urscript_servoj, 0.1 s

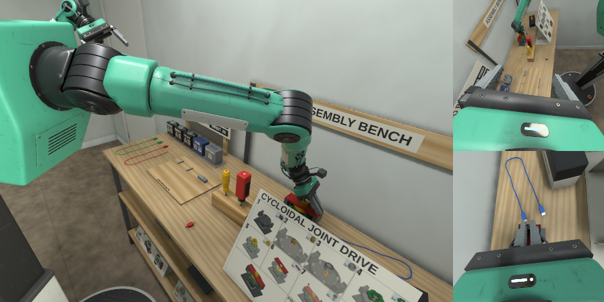R joints 46 80 -92 70 -124 64 132, 326 -843 117, -30 -57 -77, -88 48 -1, 8. L joints 68 24 -39 101 -70 88 -60, 525 4 602, -25 -78 -57, -77 52 -37, 110. Torso joints 893. Base. Camera -357 -576 721, 86 12 -50, 16 -99 4
servoj([0.7999, 1.3961, -1.6041, 1.2293, -2.1604, 1.1239, 2.3012]) # right
rq_move(237) # right
servoj([1.1844, 0.4239, -0.6854, 1.7601, -1.2256, 1.5371, -1.0441]) # left
rq_move(0) # left
set_torso([0.893])
set_base([0.000, 0.000, 0.0000])

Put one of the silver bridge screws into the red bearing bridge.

servoj([0.8012, 1.3984, -1.6035, 1.2329, -2.1613, 1.1266, 2.3017]) # right
rq_move(255) # right
servoj([1.1835, 0.4259, -0.6840, 1.7614, -1.2243, 1.5376, -1.0445]) # left
set_base([0.000, 0.000, 0.0004])
